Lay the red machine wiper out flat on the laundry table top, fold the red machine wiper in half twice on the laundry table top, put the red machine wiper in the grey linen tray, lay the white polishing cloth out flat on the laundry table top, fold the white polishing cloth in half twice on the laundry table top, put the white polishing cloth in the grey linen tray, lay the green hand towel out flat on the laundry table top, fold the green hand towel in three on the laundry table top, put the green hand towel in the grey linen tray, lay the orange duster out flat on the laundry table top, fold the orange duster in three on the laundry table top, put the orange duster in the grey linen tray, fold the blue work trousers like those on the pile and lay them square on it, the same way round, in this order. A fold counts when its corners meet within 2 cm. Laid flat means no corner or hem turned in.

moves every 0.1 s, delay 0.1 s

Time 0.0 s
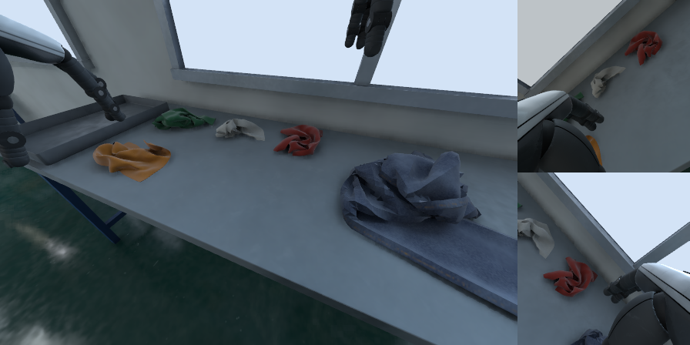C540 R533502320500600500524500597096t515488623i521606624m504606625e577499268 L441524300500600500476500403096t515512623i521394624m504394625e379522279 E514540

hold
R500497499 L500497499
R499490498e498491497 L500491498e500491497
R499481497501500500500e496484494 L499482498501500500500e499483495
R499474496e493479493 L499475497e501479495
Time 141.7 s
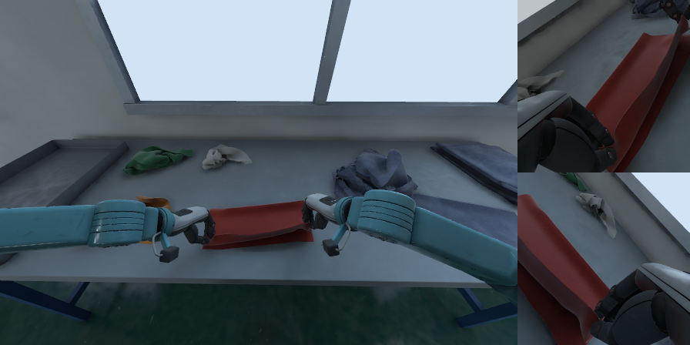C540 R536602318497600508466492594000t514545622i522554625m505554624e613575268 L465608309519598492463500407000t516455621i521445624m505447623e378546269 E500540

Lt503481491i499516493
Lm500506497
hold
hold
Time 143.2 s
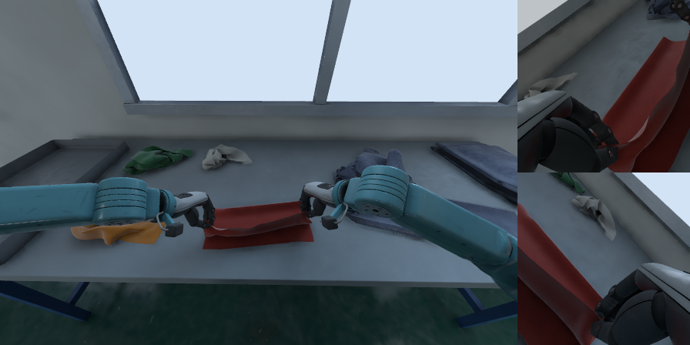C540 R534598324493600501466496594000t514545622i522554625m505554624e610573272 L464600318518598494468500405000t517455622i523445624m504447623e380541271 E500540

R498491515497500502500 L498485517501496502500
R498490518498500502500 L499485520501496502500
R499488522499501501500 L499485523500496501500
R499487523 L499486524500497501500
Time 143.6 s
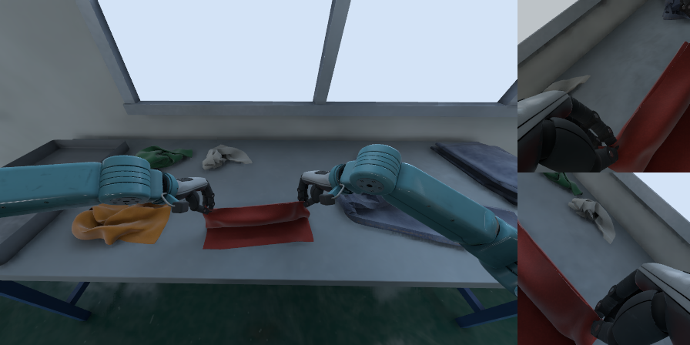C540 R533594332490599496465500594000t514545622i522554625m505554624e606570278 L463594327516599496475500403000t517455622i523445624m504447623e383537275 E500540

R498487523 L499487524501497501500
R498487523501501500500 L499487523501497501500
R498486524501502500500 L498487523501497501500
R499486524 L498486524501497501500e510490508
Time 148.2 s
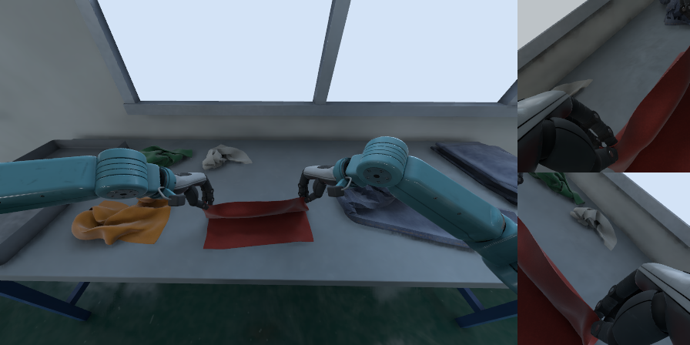C540 R534593330485599496460498592000t514545622i522554625m505554624e609571274 L463594325519598496471502404000t517455622i523446624m504447623e381539272 E500540

R501514488501499502500 L501513488501503497500
R501514488501499502500 L501513488502503497500
R501513488501499502500 L501514488502502497500
R501513488502499502500 L501514488501502496500
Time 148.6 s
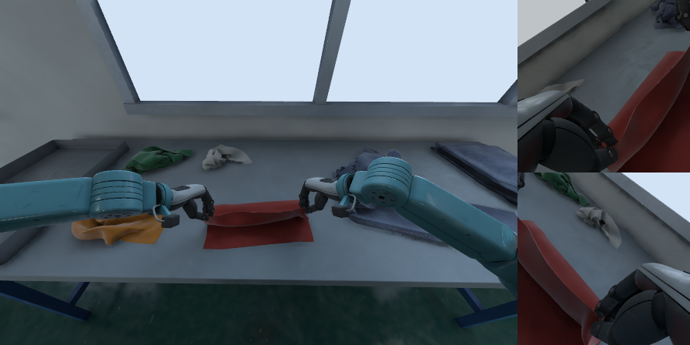C540 R534599325483598498459495591000t514545622i522554625m505554624e613574268 L464599320523597498468505405000t517455622i523446624m504447623e378543269 E500540

R501512489501498503500 L501513490501502496500
R501512491500498503500 L500512491501502497500
R500511491500498504500 L500512491500502497500e496504493
R501511491500498504500 L500512492500502496500e496504493
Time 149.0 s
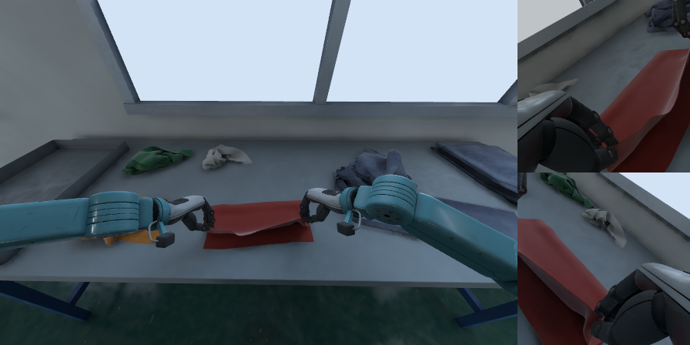C540 R534604322479598498457492590000t514545622i522554625m505554624e615575264 L464604316527596498466508406000t517455622i523446624m504447623e376546266 E500540

R502511492500498504500 L500512492501502496500
R501512493500498503500 L499512492500502497500
R501507495500499502500 L499507495500501498500
hold
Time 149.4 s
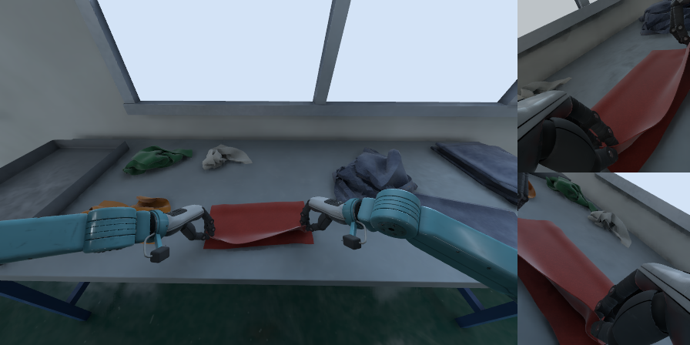C540 R534608318474597498455490589000t514545622i522554625m505554624e618576258 L464609313532595498464510407000t516455622i523446624m504447623e375548263 E500540

R500500500
hold
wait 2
R501501497 L500501498
R502503493 L499502495
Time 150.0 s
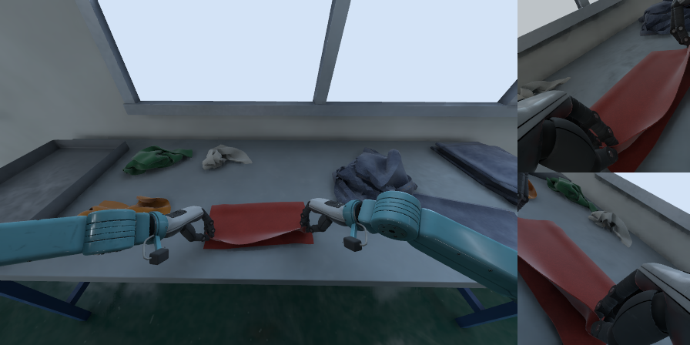C540 R535608318474596498455490589000t514545622i522554625m505554624e618576258 L464609313532595498464510407000t516455622i523446624m504447623e374549263 E500540

R503503491 L499503494
R503503492 L499503494
R502502493 L499503494
R502503493 L499503494t502481491i496515494
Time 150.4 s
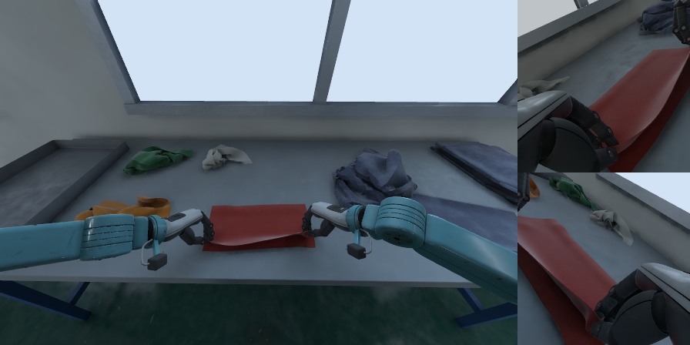C540 R536609315474596498455490589000t514545622i522554625m505554624e620575255 L464610310532595498464510407000t516455622i523446624m504447623e374549261 E500540

R501502494t503513494i498488495m500496498 L499502495t501488495i497510496m500503499
R501501497t502500500i499497499m499501500 Lt500501500i499502499m500498501
R501500499t501487502i500508500m499509501 L499501498t500513502i500492501m500490502
R501500499t502490503i500504501m500505502 L499501498t500510503i500496501m500495502
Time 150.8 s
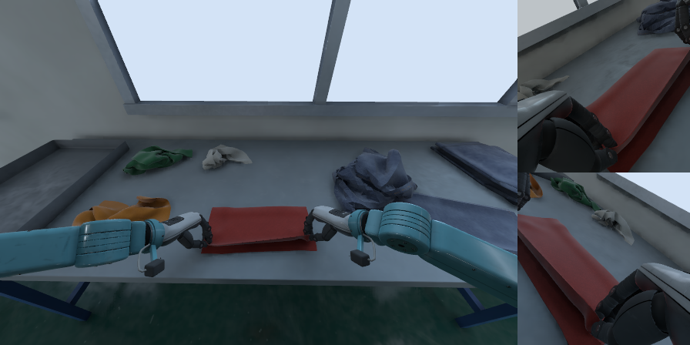C540 R536610313474596498455490589000t514543622i521555625m504555624e621575253 L463610309532595498464510407000t515457622i521444625m504445624e373550260 E500540

R501500499t501485502i500509500m500508501 Lt500514502i500491501m500491501
R501500499t500489501i500508500m500508500 L500499499t500510501i500492500m500492500
Rt500493500
Rm500503500 Lm500497500
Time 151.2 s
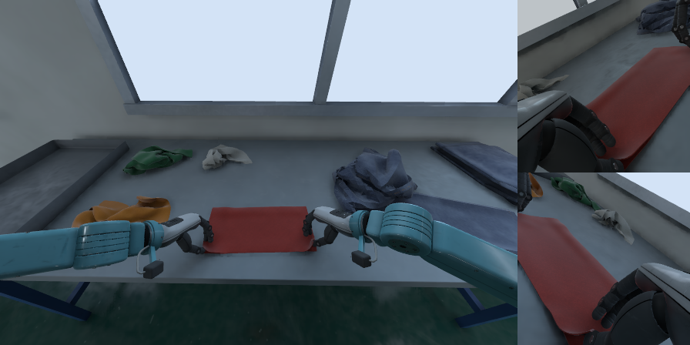C540 R536610312474596498455490589020t515529625i521564625m504564625e622575253 L463611308532595498464510407020t515471625i521436625m504436625e373550260 E500540

L500500500
hold
hold
R508498498 L494498497
R515496496 L487495494
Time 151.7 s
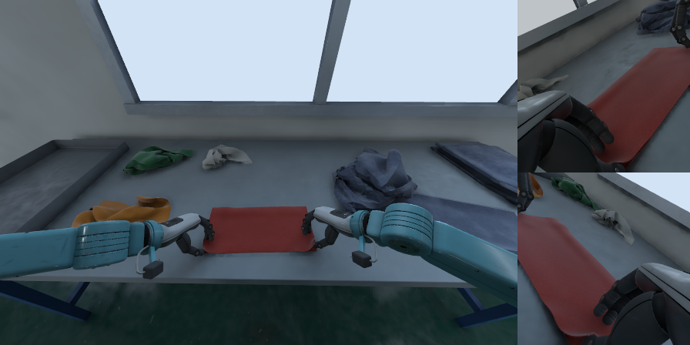C540 R538610312474596498455490589025t515527624i521567625m504567625e623574252 L462610307532595498464510407026t515474625i521433625m504433625e372549258 E500540

R518495494 L484494492
R517494497500499500500t500497500i500503500m500502500 L484494494500501500500t500502500i500498500m500498500
R514488508499496498500m500503500 L486488505499504503500t500503500i500497500
R509480519498492496500 L489480516499508507500t500502500i500498500
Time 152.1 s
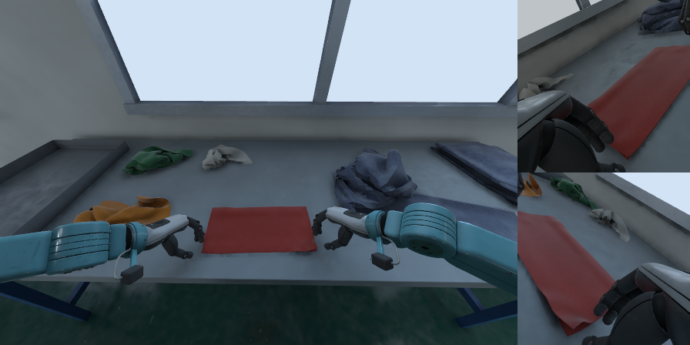C540 R544608311474597497454490588028t515525624i521569625m504568625e627568248 L456608305531595498463510408028t515475625i521432625m504432625e369547252 E500540

R505476525498490495500t500496500i500503500m500504500 L491476522499511508500t500504500i500496500m500496500
R504475526498490494500t500497500m500502500 L492476522498511508500t500502500i500498500m500498500
R504475525498490494500t500495500i500505500m500504500 L493476522498511508500t500505500i500495500m500495500
R504476523498491495500 L494478520499510507500e508484516
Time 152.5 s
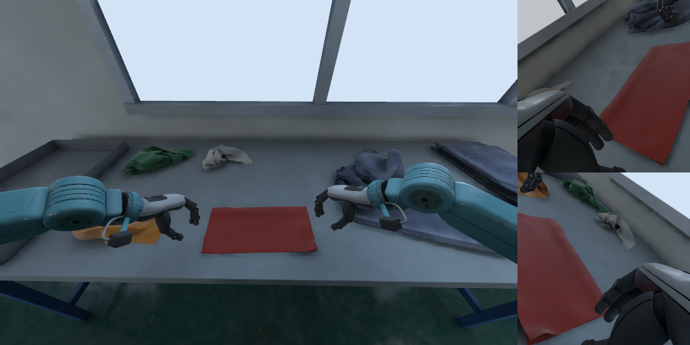C540 R547598321482598492442497581035t515522624i521572625m504572625e624566257 L452598314520598492449503414035t515478625i521428625m504428625e370541255 E500540

R502485514498494497500m500503500e492493518 L497486512500507504500
R501494505 L499494504
L500499500500500501500
hold
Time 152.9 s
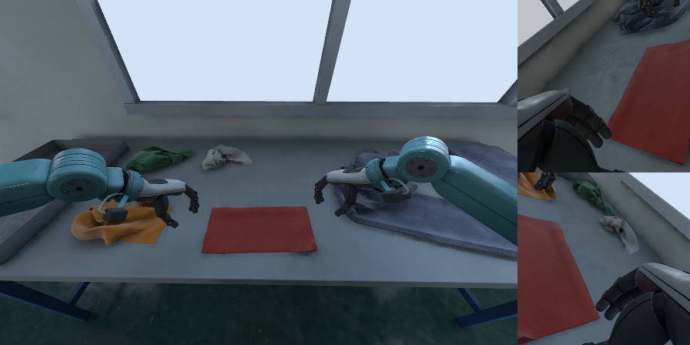C540 R548592326487598488436500577042t515519624i521575625m504575625e620564265 L451593318514599490442500419041t514481625i521425625m504425625e372537260 E500540

hold
L514503501501507500500t501502500i500499500m500498500
L527506503502515501500
L534508504503518501500t500503500i500497500m500497500
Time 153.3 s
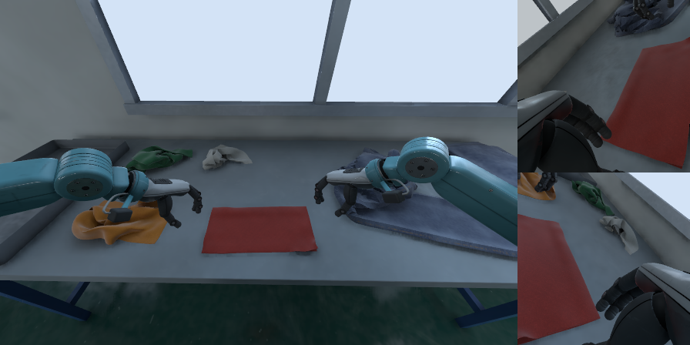C540 R548592326487598488436500577042t515519624i521575625m504575625e620564265 L456594319512599490434500425044t515482625i521424625m504424626e375537265 E500540

L534508504504518501500t500502500i500498500
L534508504504518501500t500503500i500497500m500498500
L534508504503518501500
L534508504503518501500t500503500i500497500m500497500e525501527
